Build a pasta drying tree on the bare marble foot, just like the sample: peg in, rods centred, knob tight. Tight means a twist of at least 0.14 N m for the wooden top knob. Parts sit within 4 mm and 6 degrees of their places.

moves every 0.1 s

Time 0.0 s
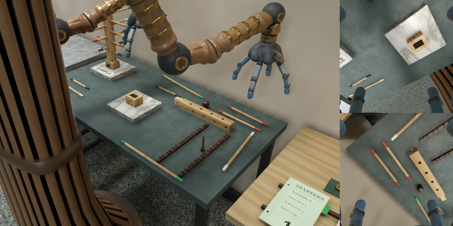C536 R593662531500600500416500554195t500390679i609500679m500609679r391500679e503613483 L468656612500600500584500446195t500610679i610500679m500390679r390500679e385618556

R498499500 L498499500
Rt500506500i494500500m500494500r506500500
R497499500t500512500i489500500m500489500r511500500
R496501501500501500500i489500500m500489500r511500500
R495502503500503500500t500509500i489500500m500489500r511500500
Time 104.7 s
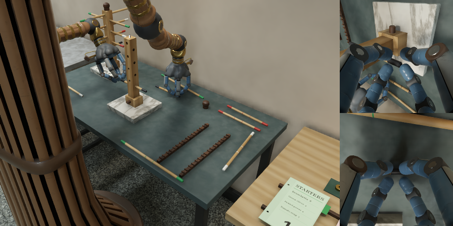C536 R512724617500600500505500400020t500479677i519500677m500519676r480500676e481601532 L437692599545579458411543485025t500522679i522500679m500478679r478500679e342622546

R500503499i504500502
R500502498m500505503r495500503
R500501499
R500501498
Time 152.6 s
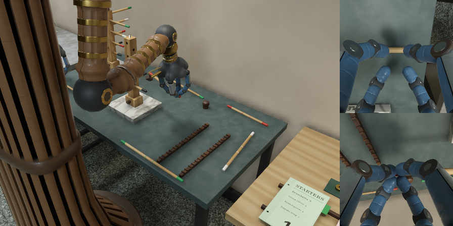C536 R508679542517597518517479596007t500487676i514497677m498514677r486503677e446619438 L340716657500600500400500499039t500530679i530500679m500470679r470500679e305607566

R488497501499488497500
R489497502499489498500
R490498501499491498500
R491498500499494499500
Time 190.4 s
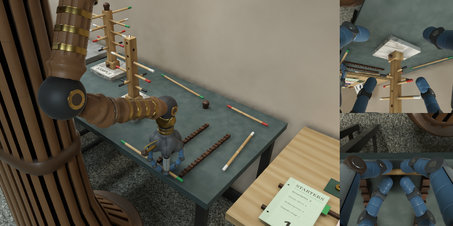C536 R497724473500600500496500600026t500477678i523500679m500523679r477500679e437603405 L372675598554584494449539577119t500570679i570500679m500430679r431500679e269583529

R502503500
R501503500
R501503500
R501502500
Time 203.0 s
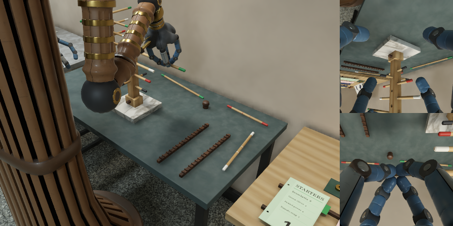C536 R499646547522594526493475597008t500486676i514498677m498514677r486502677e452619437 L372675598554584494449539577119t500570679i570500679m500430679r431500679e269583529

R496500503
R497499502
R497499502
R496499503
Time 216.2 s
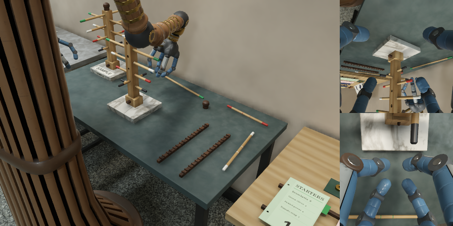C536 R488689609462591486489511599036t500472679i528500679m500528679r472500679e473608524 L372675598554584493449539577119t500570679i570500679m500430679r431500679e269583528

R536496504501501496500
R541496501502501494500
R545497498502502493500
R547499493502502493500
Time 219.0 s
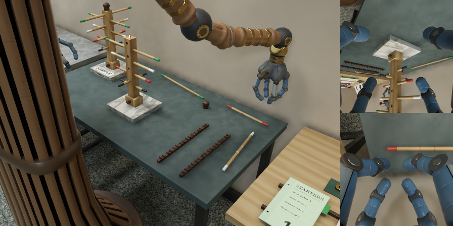C536 R614692551499600500503500600036t500472679i528500679m500528679r472500679e522594508 L373675598554584494449539577119t500570679i570500679m500430679r431500679e269583528

R507499494
R503499497
hold
hold
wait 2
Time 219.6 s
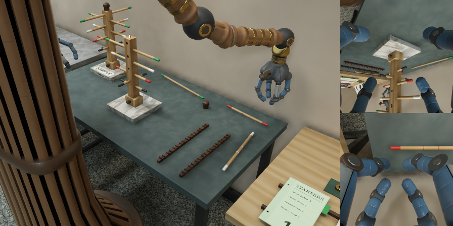C536 R615692550500600500503500600036t500472679i528500679m500528679r472500679e524593508 L373675598554584494449539577119t500570679i570500679m500430679r431500679e269583528

hold
R498498500
hold
hold
hold
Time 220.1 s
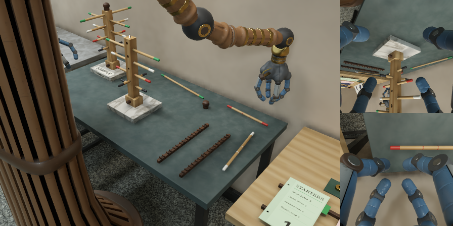C536 R615692551500600500503500600036t500472679i528500679m500528679r472500679e523593508 L373675598554584494449539577119t500570679i570500679m500430679r431500679e269583528

R500501499 L499501499
R500507499e502505502 L500507499e501509500
R499514499e501515501 L500515499e501517500
R499521499e501519501 L500521499e501522501
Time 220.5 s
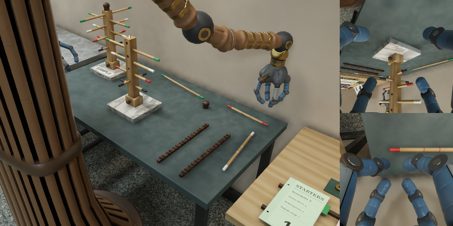C536 R614697550500600500503500600036t500472679i528500679m500528679r472500679e524596508 L373680598554584494449539577119t500570679i570500679m500430679r431500679e269586528

R500525499e504517502 L499525499e502523502
R499524499e504517501 L500525499e502523502
R499520498e502518500 L500521499e501521501
R500517499e501519501 L499518499e500520501
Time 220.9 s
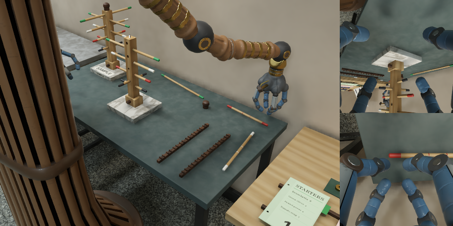C536 R615707550500600500503500600036t500472679i528500679m500528679r472500679e524604508 L373690598554584494449539577119t500570679i570500679m500430679r431500679e269596528

R499519499e501519501 L499519499e500521501
R499519499e501519501 L499520499e500521501
R499519499e501519501 L499519499e500521501
R499514499e499521501 L499514500e499519501
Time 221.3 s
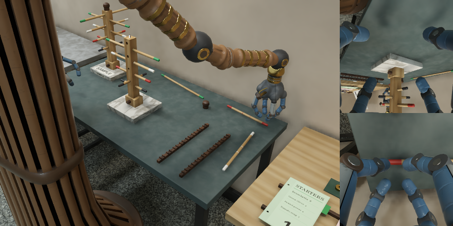C536 R615716550500600500503500600036t500472679i528500679m500528679r472500679e524614508 L372699598554584494449539577119t500570679i570500679m500430679r431500679e269605528

R499507499e499515500 L500507500e499513501
hold
hold
hold
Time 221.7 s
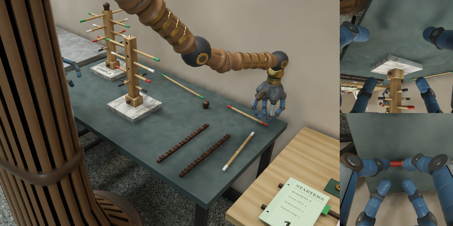C536 R615717550500600500503500600036t500472679i528500679m500528679r472500679e523618508 L373700598554584494449539577119t500570679i570500679m500430679r431500679e269608528

hold
R500501499t500501500i499500500m500499500r501500500
R499502499t500505500i495500500m500495500r505500500
R499504499
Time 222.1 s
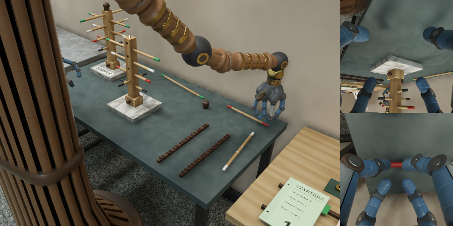C536 R614718550500600500503500600032t500475679i526500679m500526679r474500679e524618508 L373700598554584494449539577119t500570679i570500679m500430679r431500679e269608528

R498506500t500501499i498500499m500498499r502500499
R498508500t500504498i493500497m500493497r507500497
R498509500t500501500i498500499m500497499r503500499
R499509500t500505498i493500497m500492497r508500497
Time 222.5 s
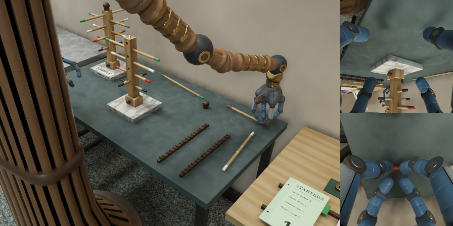C536 R614722551500600500503500600023t500478678i521500677m500521677r480500677e525616509 L373700598554584494449539577119t500570679i570500679m500430679r431500679e269608528

R498507500t500507497i490500495m500490495r510500495
R499506500t500508496i488500494m500489494r511500494
R499505500i492500496
R499503499t500494504i510500506m500510506r490500506
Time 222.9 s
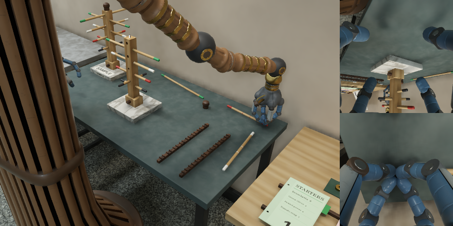C536 R614724551500600500503500600007t500485674i512500673m500512673r489499673e527614509 L373700598554584494449539577119t500570679i570500679m500430679r431500679e269608528

R499503499i511500506m500511506
Rt500493504i512500507
R498505498i513501507
Ri514502507r498500500
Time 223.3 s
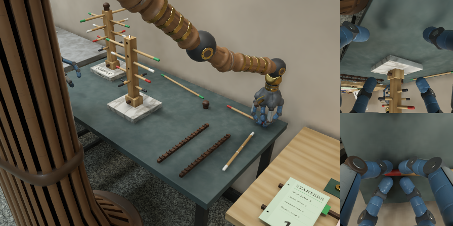C536 R614726551500600500503500600025t500478679i522499679m500522679r478500679e528614509 L372700598554584494449539577119t500570679i570500679m500430679r431500679e269608528

R499503499i506501503
R499501499i501501500
hold
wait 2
Rt500502500i498501500m500498500r502500500
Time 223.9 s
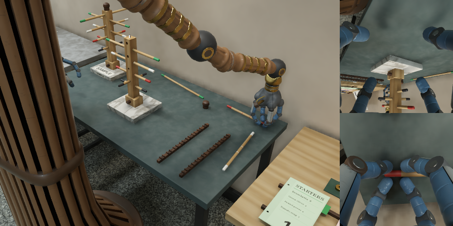C536 R614726551500600500503500600025t500478679i523500679m500523679r477500679e528613509 L373700598554584494449539577119t500570679i570500679m500430679r431500679e269608528

Rt500505500i492501500m500492500r508500500
Ri489500500m500490500r510500500
R499501499t500505500i495500500m500495500r505500500
Rt500502499i498500498m500498498r502500498
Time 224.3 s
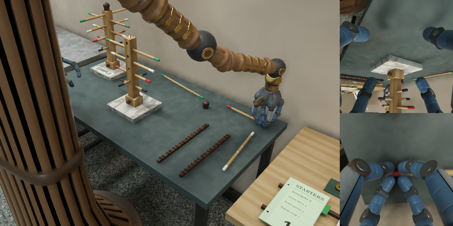C536 R614725551500600500503500600016t500482679i518499680m499517680r482501680e528613509 L372700598554584494449539577119t500570679i570500679m500430679r431500679e269608528

Rt500505497i493501495m501494495r506499495
R499501499
R499500499i494501497
Ri496502498m502495498r505497498
R499500499
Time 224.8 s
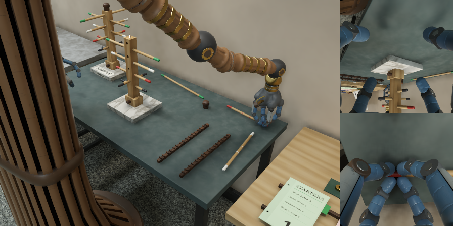C536 R614726551500600500503500600013t500483678i516499678m499516678r484501677e528614509 L373700598554584494449539577119t500570679i570500679m500430679r431500679e269608528

R499501499
hold
hold
Ri496503498m503496498r504496498
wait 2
R499500499
R499499498i496504498m504496498r504495498
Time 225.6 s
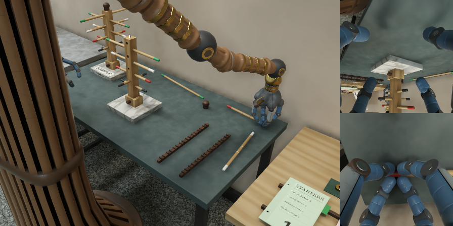C536 R614726551500600500503500600013t500483678i516499678m499516678r484501678e528613509 L373700598554584494449539577119t500570679i570500679m500430679r431500679e269608528

R499497498
R499495498
R499493498
R499491499i494500497m500494497r506501497
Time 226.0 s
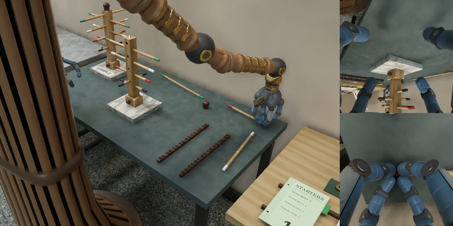C536 R614724550500600500503500600011t500484677i516500678m500515678r484499678e526616509 L373700598554584494449539577119t500570679i570500679m500430679r431500679e269608528

R499492500t500503498i493500496m500493496r507501496
R499494500t500504497i492500495m501492495r508500495
R500495499t500505497i491501495m501491495r508499495
R499497499i491502495m502491495r509499495
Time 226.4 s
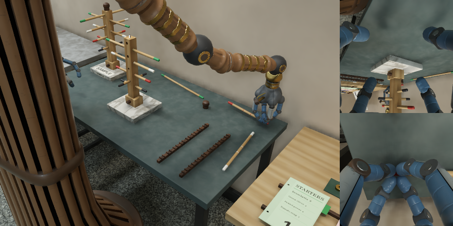C536 R614722551500600500503500600009t500485676i514498677m498514677r486502676e525617508 L373700598554584494449539577119t500570679i570500679m500430679r431500679e269608528

R499498499t500506497i490502494m502490494r510498494
hold
hold
hold
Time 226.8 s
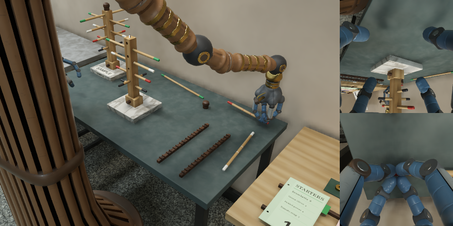C536 R614721551500600500503500600008t500486676i514497676m498514676r486502676e524617508 L373700598554584494449539577119t500570679i570500679m500430679r431500679e269608528

R500498499
R500497500
R498494500
R495491500500499500500
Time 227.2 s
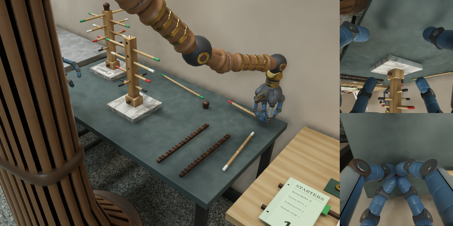C536 R613720551500600500503500600008t500486676i514497676m498514676r486502676e524617508 L373700598554584494449539577119t500570679i570500679m500430679r431500679e269608528

R494488501500498500500
R494485504501498501500
R492482505501496501500
R490479505502495501500
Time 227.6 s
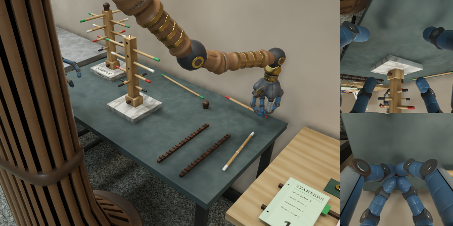C536 R611713553500600501498499600008t500486676i514497676m498514676r486502676e519621508 L373700598554584494449539577119t500570679i570500679m500430679r431500679e269608528

R488478506502493502500
R487477507502492502500
R485477508502491502500
R482479509503490503500
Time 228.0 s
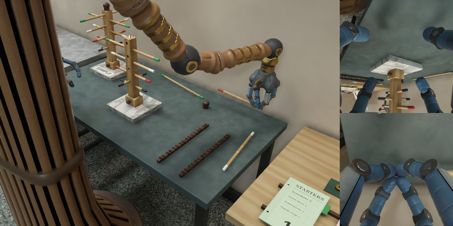C536 R604703557497600504486495599008t500486676i514497676m498514676r486502676e514625507 L373700598554584494449539577119t500570679i570500679m500430679r431500679e269608528

R482480510503489503500
R482482509503488503500
R483482510504488503500
R482482510504488502500
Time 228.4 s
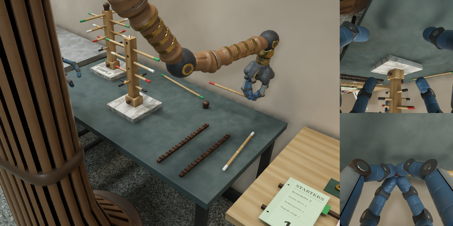C536 R597695561493599509469489594008t500486676i514497676m498514676r486502676e510628506 L373700598554584493449539577119t500570679i570500679m500430679r431500679e269608528

R481482510504488502500
R480482511504488502500
R480483512504488502500
R479484512504489502500
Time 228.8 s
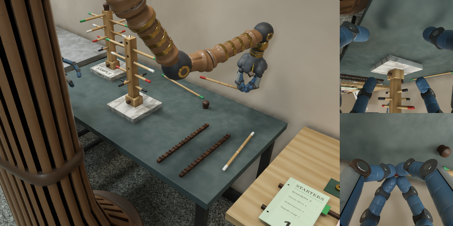C536 R588687567490599513452484586008t500486676i514497676m498514676r486502676e506630506 L373700598554584493449539577119t500570679i570500679m500430679r431500679e269608528

R479485513504489502500
R480486515505488502500
R479486514505488502500
R478486512505489501500
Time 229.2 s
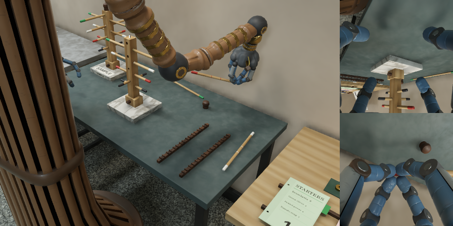C536 R578681574485597517438477575008t500486676i514497676m498514676r486502676e503632506 L373700598554584493449539577119t500570679i570500679m500430679r431500679e269608528

R477488513505489501500
R476489515505488501500
R475488516505489501500
R474488517505489501500
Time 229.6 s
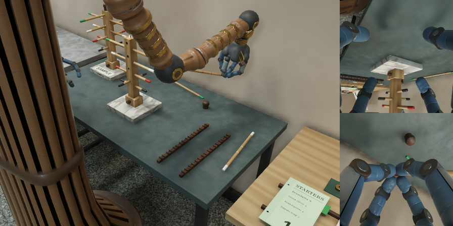C536 R567676581482596521427472562008t500486676i514497676m498514676r486502676e499634506 L373700598554584493449539577119t500570679i570500679m500430679r431500679e269608528

R474491518505489501500
R475493517505489501500
R475493517506489501500
R474494518506489500500
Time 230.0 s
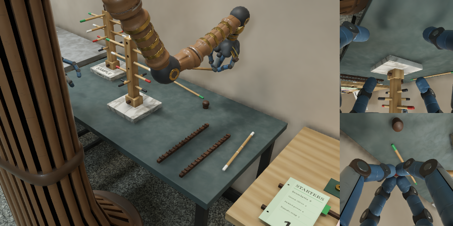C536 R556673590478594525417468546008t500486676i514497676m498514676r486502676e496635506 L372700598554584493449539577119t500570679i570500679m500430679r431500679e269608528

R473495518506489500500
R473495518506489500500
R472494519506489500500
R472493519506489500500
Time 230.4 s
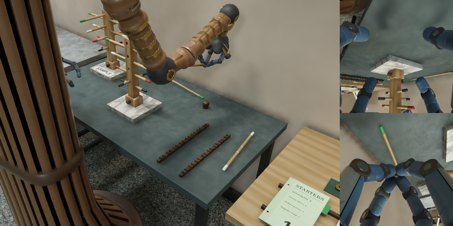C536 R544670599474592529411466529008t500486676i514497676m498514676r486502676e493636507 L372700598554584493449539577119t500570679i570500679m500430679r431500679e269608528

R471494519506489500500
R470496520507490499500e489502504
R470498521507490499500
R470498521506490500500
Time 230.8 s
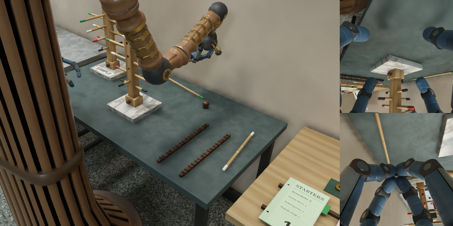C536 R530669609470590533407465510008t500486676i514497676m498514676r486502676e488637508 L372700598554584493449539577119t500570679i570500679m500430679r431500679e269608528

R470498521506491500500
R470498521506492499500
R469499520505493499500
R470499520504495500500
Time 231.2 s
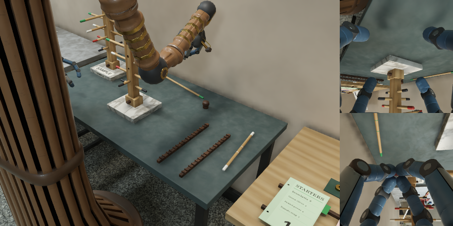C536 R517668619468588536406466497008t500486676i514497676m498514676r486502676e485637510 L372700598554584493449539577119t500570679i570500679m500430679r431500679e269608528

R470499520503496500500
R471499519503497500500
R474500517502498500500
R479501515501498500500
